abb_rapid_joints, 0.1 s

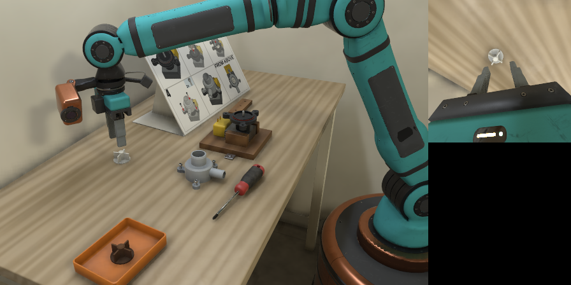R joints -14 23 78 0 78 -26, 861 208 71, 0 1 -100, -65 76 1, 44. Camera 509 1039 526, 12 -87 -48, -99 -13 0
MoveAbsJ [-14.4,23.4,78.4,0.4,78.0,-26.3], vmax, fine, tool0;
g_MoveTo 43.9;

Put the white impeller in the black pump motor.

MoveAbsJ [-14.0,23.5,78.5,0.2,77.9,-26.9], vmax, fine, tool0;
